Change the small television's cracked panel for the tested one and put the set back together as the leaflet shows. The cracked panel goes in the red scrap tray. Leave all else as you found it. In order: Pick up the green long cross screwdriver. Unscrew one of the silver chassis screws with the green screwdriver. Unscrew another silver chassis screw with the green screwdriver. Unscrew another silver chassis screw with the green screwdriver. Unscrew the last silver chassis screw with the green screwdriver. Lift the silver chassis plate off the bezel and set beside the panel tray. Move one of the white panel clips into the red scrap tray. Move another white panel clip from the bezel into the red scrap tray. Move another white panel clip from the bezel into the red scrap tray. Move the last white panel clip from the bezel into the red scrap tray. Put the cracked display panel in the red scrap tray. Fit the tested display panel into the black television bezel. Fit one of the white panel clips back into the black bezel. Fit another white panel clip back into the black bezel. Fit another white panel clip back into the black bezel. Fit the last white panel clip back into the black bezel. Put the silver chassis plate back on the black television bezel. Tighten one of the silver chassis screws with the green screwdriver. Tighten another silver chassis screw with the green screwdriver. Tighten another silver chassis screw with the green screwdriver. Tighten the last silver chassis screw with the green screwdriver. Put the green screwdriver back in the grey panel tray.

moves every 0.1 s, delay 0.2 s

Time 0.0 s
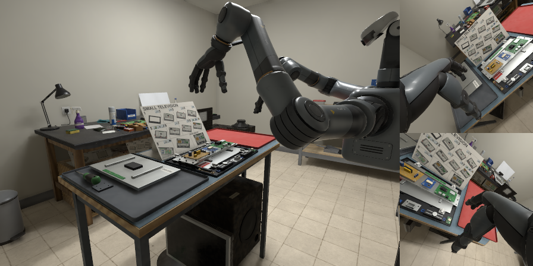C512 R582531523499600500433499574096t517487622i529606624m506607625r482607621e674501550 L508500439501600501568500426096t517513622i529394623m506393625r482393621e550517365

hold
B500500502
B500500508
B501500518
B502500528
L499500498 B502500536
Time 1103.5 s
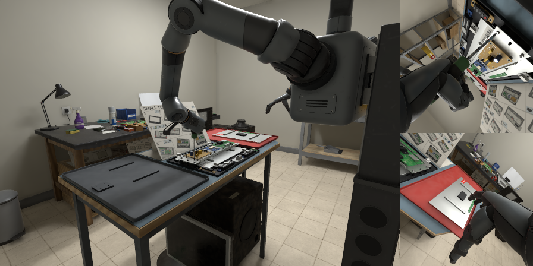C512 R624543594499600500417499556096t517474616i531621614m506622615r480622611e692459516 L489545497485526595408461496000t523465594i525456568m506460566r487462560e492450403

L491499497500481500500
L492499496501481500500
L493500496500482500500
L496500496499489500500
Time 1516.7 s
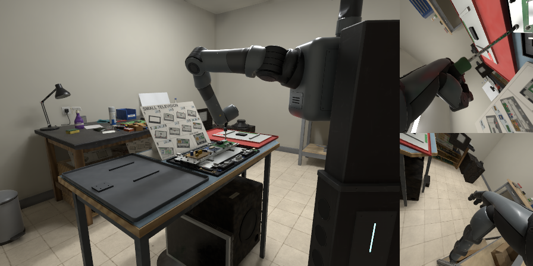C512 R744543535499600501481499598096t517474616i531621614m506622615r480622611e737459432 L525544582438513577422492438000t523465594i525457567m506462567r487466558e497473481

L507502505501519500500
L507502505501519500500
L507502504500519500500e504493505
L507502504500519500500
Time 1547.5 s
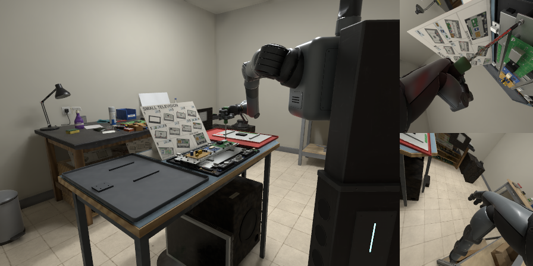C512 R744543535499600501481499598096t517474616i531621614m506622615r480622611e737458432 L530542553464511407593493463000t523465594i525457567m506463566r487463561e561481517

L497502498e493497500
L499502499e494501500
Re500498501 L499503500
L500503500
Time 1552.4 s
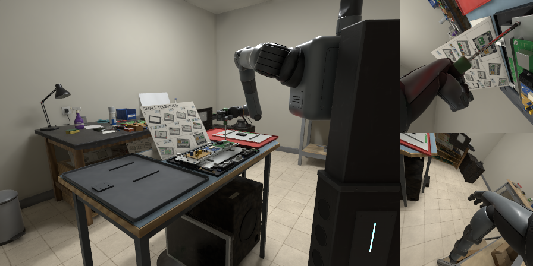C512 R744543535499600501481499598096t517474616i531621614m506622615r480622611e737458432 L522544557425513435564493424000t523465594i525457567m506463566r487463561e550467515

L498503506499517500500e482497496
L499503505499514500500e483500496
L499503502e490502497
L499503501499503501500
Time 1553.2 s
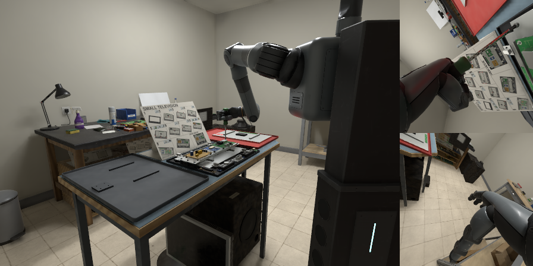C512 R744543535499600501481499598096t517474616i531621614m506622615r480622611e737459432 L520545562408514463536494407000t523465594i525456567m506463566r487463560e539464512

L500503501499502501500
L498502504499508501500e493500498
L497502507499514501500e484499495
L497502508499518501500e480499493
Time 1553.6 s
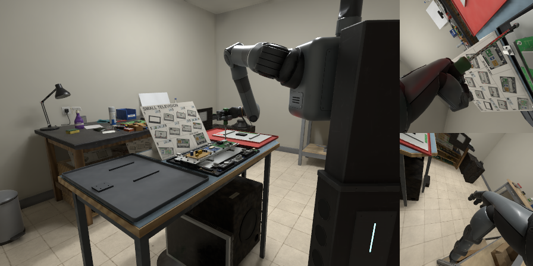C512 R744543535499600501481499598096t517474616i531621614m506622615r480622611e737459432 L520545562408514464535493407000t523465594i525456567m506463566r487463560e539464512

L497502508499519501500e479500491
L498502508499518501500e479500490
L499502508499518501500e479501490
L500502508499519501500e479501490
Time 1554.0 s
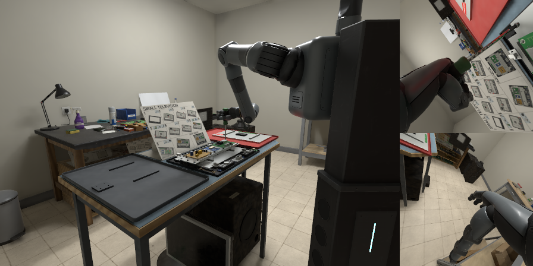C512 R744543535499600501481499598096t517474616i531621614m506622615r480622611e737458432 L518545566402513487512493401000t523465594i525457567m506463566r487463560e531463509

L500502508499519501500e479502488
L500502508500519501500e479503487
L501502507500519501500e478503486
L502502508499518501500e479503486
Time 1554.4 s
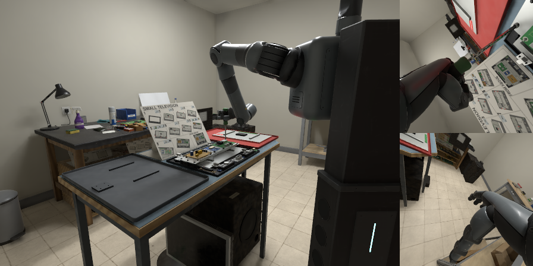C512 R744543535499600501481499598096t517474616i531621614m506622615r480622611e737458432 L518544571402513514485493401000t523465594i525456567m506463566r487463560e522463504

L502502508499517501500e481503486
L501502504500511501500
L500502501500505501500
hold
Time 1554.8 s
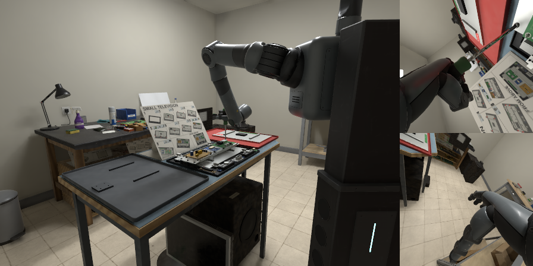C512 R744543535499600501481499598096t517474616i531621614m506622615r480622611e737458432 L519544576409513538460493408000t523465594i525457567m506463566r487463560e513464498

L499502500
L499502500499502501500
L501502502499508501500e492502493
L503502505500514501500e485505487
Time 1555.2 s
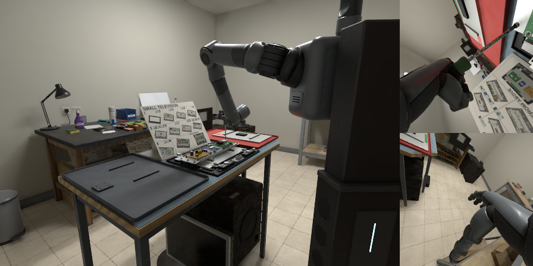C512 R744543535499600501481499598096t517474616i531621614m506622615r480622611e737458432 L520544576410513542457493410000t523465594i525457567m506463566r487463560e512464497

L503503506500518501500e482505483
L503503506500519501500e483504482
L504502506500519501500e484504482
L505502505500519501500e485504483
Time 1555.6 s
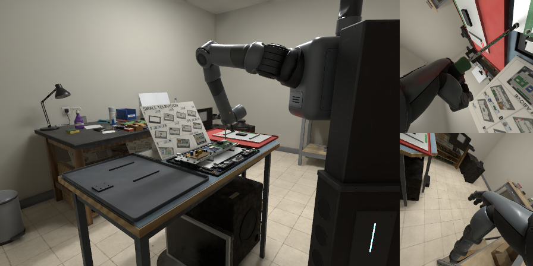C512 R744543535499600501481499598096t517474616i531621614m506622615r480622611e737458432 L521544579419513557442493419000t523465594i525457567m506463566r487463560e507465492

L506501506500519501500e487504484
L506501506500519501500e489504486
L507501505500520500500e490505487
L507501504500520500500e492504489
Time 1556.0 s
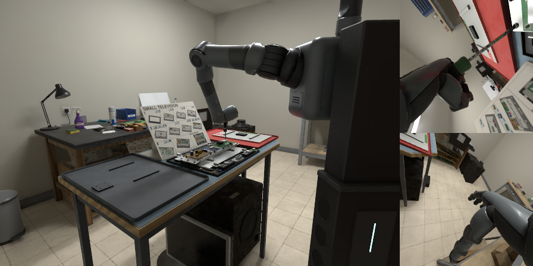C512 R744543535499600501481499598096t517474616i531621614m506622615r480622611e737459432 L525544582437512577422493437000t523465594i525457567m506464566r487463560e501467485

L507501503499519501500e494503491
L507501502499517501500e496502494
L504501502500511500500e498501497
hold
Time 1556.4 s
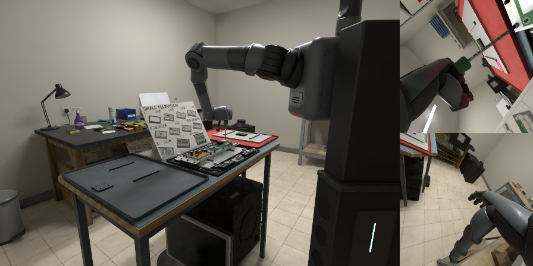C512 R744543535499600501481499598096t517474616i531621614m506622615r480622611e737458432 L529544585460512591408493461000t523465594i525457567m506464566r487463560e497469481

hold
hold
L503501501500509500500
L506502501500517500500e501500502
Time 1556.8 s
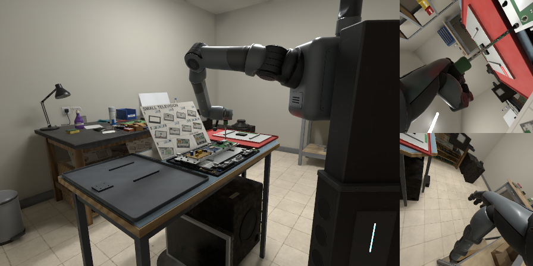C512 R744543535499600501481499598096t517474616i531621614m506622615r480622611e737458432 L530544586469512594405493469000t523465594i525457567m506464566r487463560e497469480

L507502501500519500500
L507502501500519501500
L509502501500520501500
L508502500500519501500e506502510
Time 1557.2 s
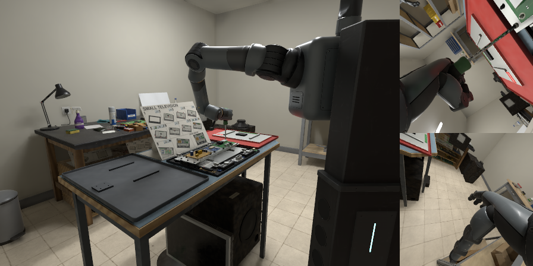C512 R744543535499600501481499598096t517474616i531621614m506622615r480622611e737458432 L533544586486512598401493487000t523465594i525457567m506464566r487463560e498469481

L504502499500512500500
L501502499500505500500
hold
hold
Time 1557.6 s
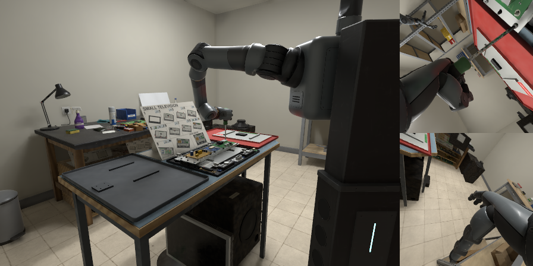C512 R744543535499600501481499598096t517474616i531621614m506622615r480622611e737458432 L537544587509513599401493510000t523465594i525457567m506464566r487463560e500469484

L503501500501508500500
L507501500501515500500
L509501499501518500500
L508500497501519500500
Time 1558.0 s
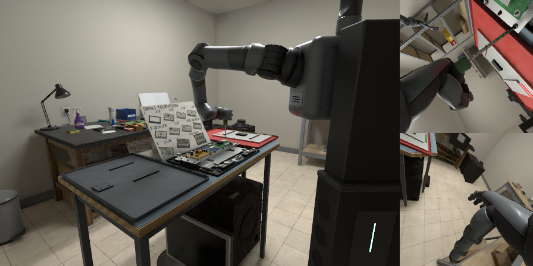C512 R744543535499600501481499598096t517474616i531621614m506622615r480622611e737458432 L538544587513513598401493514000t523465594i525457567m506464566r487463560e501469486

L507500496501519501500
L506500496501518500500
L504500497500512500500
L502501499
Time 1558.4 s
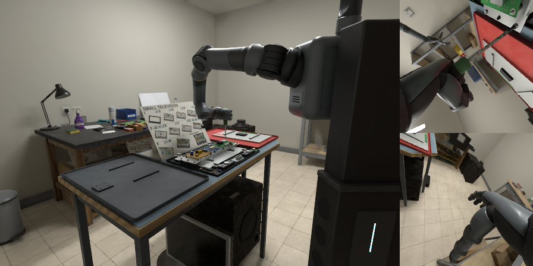C512 R744543535499600501481499598096t517474616i531621614m506622615r480622611e737458432 L542544586537513592408492538000t523465594i525457567m506464566r487463560e505471491

hold
hold
L499500499501499500500
L498499500501497500500
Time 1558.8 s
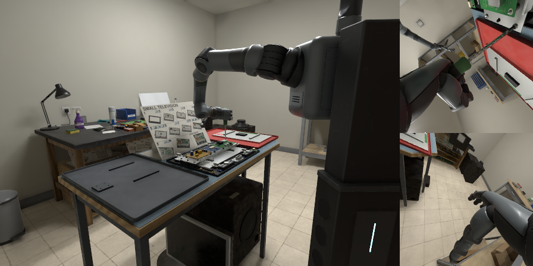C512 R744543535499600501481499598096t517474616i531621614m506622615r480622611e737458432 L543545585545513588412493546000t523465594i525457567m506464566r487463560e507472494

L497498500501497500500
L498495500500498500500
L499491500500499500500m500496499r500499499
L499485501501499500500m500495501r500498498
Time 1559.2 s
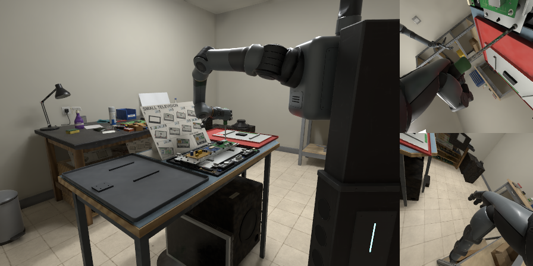C512 R744543535499600501481499598096t517474616i531621614m506622615r480622611e737458432 L542544585541513590410492542000t523465594i525457567m506464566r487463560e506471492

L499479501500498500500m500494502r500498497
L500476500499497501500m500494501r500498496
L500476500499497501500m500496499r500498495
L499481500499497501500m500498495
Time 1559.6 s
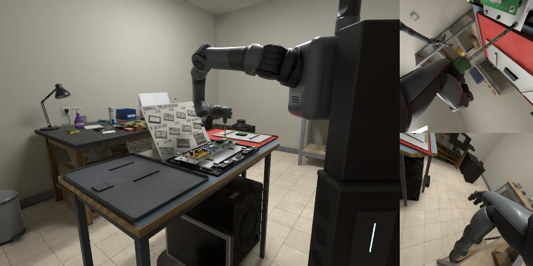C512 R744543536499600500481499598096t517474616i531621614m506622615r480622611e737458432 L541540586538511592408493539000t523465594i525457568m506461569r487463561e504468490

L498481502499497501500
L498482502499497500500
L499488500m500500493r500498499
L500495499m500500492r500497498
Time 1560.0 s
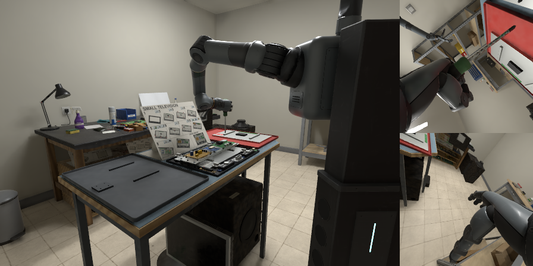C512 R744543535499600501481499598096t517474616i531621614m506622615r480622611e737458432 L541530586533512594406492534000t523465594i525457567m506460569r487463560e502461485

hold
L500500500m500500492
Lm500500491
Lr500497497 B500500507
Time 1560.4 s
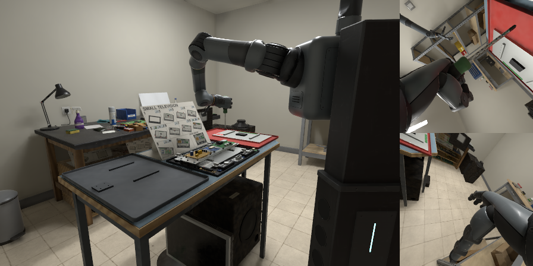C512 R744543535499600501481499598096t517474616i531621614m506622615r480622611e737458432 L540527586531512594406492533000t523465594i525457567m506460568r487463560e501460483

B500500520
R499500500 L499500499 B500500537
R498499501 L497501499500499500500 B500500551
R497499501 B500500561
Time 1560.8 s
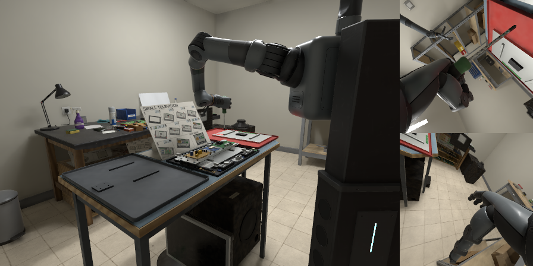C512 R742543538499600501479499598096t516474616i531621614m506622615r480622611e737458435 L537527585530512595405492531000t523465594i525457567m506461567r487463560e500460481

B500500567
R499500500 L499499499 B500500571
R500500500 B500500573
B500500573
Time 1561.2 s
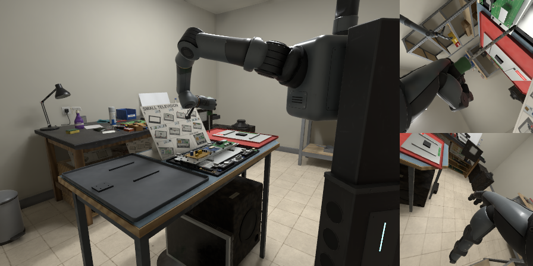C512 R719543559499600500462499592096t517474616i531621614m506622615r480622611e732458456 L509527569512512599401492513000t523465594i525457567m506461567r487463560e491460460

B499500569
B499500561
B500500551
R502500499 L502499500 B500500538
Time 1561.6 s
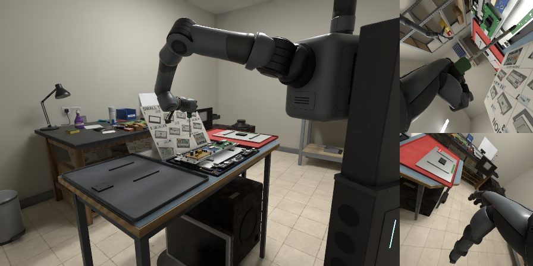C512 R686543579499600500443499582096t517474616i531621614m506622615r480622611e722458481 L479527543490512599401492491000t523465594i525457567m506461567r487463560e485460432

L502500502 B500500524
L502499502 B500500510
L501499499 B500500483
R500500500 B500500470
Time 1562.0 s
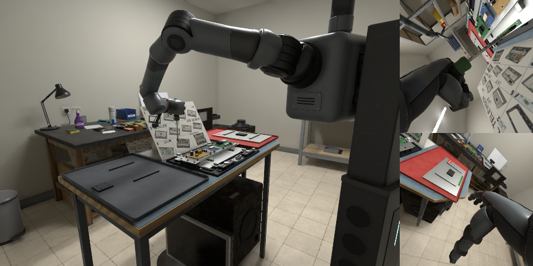C512 R666543586499600500433499574096t517474616i531621614m506622615r480622611e713458494 L465527525478512597403493479000t523465594i525457567m506461567r487463560e485460416

R502500500 L502499501
L502499501
hold
R496498499
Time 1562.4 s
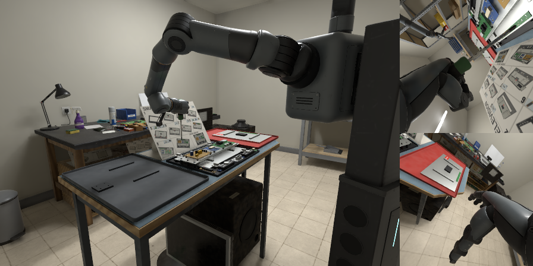C512 R675543583499600500437499578096t517474616i531621614m506622615r480622611e717458489 L472527533484512598402492484000t523465594i525457567m506461567r487463560e485460424

hold
hold
hold
hold
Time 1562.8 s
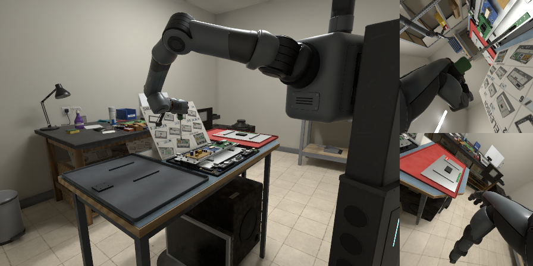C512 R673543584499600500437499577096t517474616i531621614m506622615r480622611e717458490 L470527531483512598402493483000t523465594i525457567m506461567r487463560e485460422

hold
hold
hold
hold
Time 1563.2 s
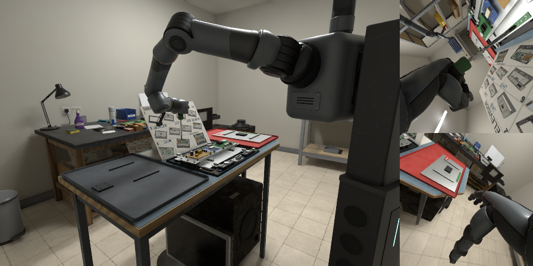C512 R674543584499600500437499577096t517474616i531621614m506622615r480622611e717458490 L471527532482512598402492483000t523465594i525457567m506461567r487463560e485460422

hold
hold
hold
hold
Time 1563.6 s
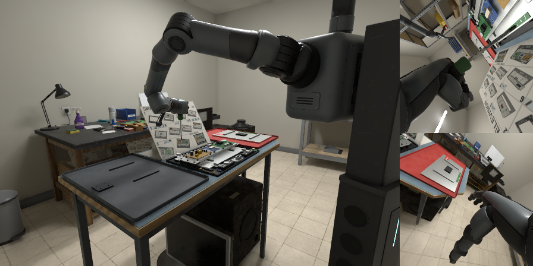C512 R674543584499600500437499577096t517474616i531621614m506622615r480622611e717458490 L470527532483512598402492483000t523465594i525457567m506461567r487463560e485460422

hold
hold
L497501495501498496500
L492503489503495492500
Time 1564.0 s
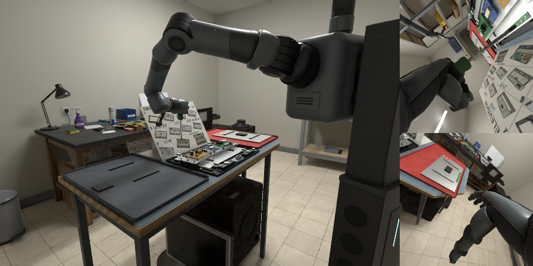C512 R673543584499600500437499577096t517474616i531621614m506622615r480622611e717458490 L470527532483512598402492483000t523465594i525457567m506461567r487463560e485460422

L487503482506491488500
L485502477508489485500
L484502476508488484500
L485500479509488484500
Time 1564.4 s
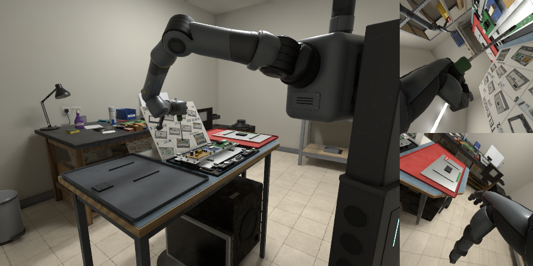C512 R674543584499600500437499577096t517474616i531621614m506622615r480622611e717458490 L467528528476510597403504476000t523465594i525457567m506461567r487463560e484462419

L486499480509488484500
L487498481509487485500
L486497480509487485500
L485496479509487485500
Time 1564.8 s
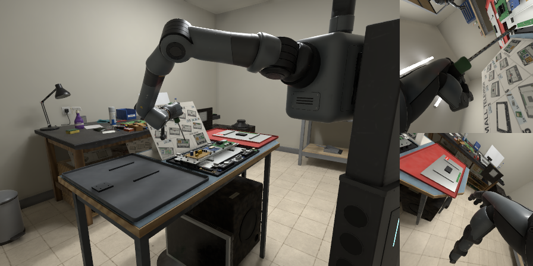C512 R673543584499600500437499577096t517474616i531621614m506622615r480622611e717458490 L460528517461506592413531461000t523465594i525457567m506461567r487463560e483467411

L484494480509487486500
L484494481510487486500
L484494481510486485500
L483494481509486485500
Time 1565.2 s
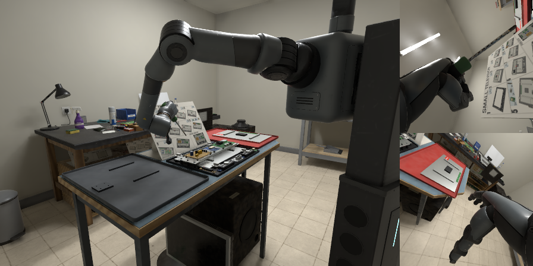C512 R673543584499600500437499577096t517474616i531621614m506622615r480622611e717458490 L452527508444505583432555451000t523465594i525457567m506461567r487463560e483469404

L483495481509486486500
L484496482509486487500
L483497481509485486500
L482499480509485486500
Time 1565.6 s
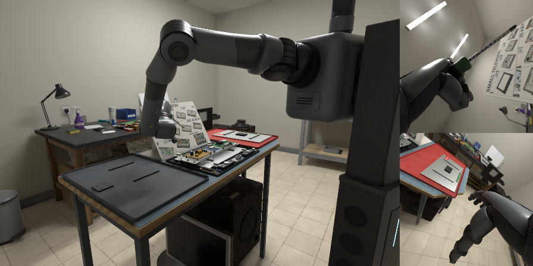C512 R674543584499600500437499577096t517474616i531621614m506622615r480622611e717458490 L445525499430508571457574449000t523465594i525457567m506461567r487463560e484470400

L482500480509485487500
L483501481509485487500
L485502482508485487500e500498500
L486502483508485486500
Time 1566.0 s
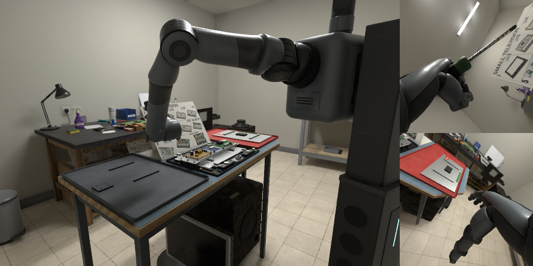C512 R674543584499600500437499577096t517474616i531621614m506622615r480622611e717458490 L436524490418516555485587453000t523465594i525457567m506462567r487463560e485470397

L486503483508484487500
L485505482508484487500
L485507482507484487500
L485509483507483487500
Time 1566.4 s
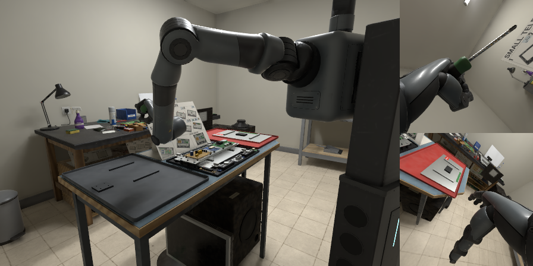C512 R674543584499600500437499577096t517474616i531621614m506622615r480622611e717457490 L429526482412527538513593465000t523465594i525457567m506462567r487463560e485470396

L485509483506483487500
L484509484506483487500
L483509485505483487500
L482510486505482487500
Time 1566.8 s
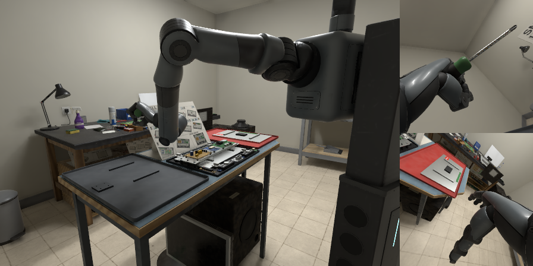C512 R674543584499600500437499577096t517474616i531621614m506622615r480622611e717457490 L423530473411542520539590481000t523465594i525457567m506462567r487463560e485470396

L481510487505482488500
L481510487504483488500
L481510488504483487500
L481509489504482487500e498499512
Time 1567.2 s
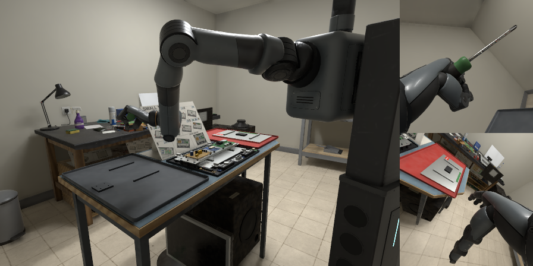C512 R674543584499600500437499577096t517474616i531621614m506622615r480622611e717457490 L415536466418557501557582501000t523465594i525457567m506462567r487463560e484471398

L481507490504483487500
L480505491505483486500
L479504489505483485500
L479503489505484485500
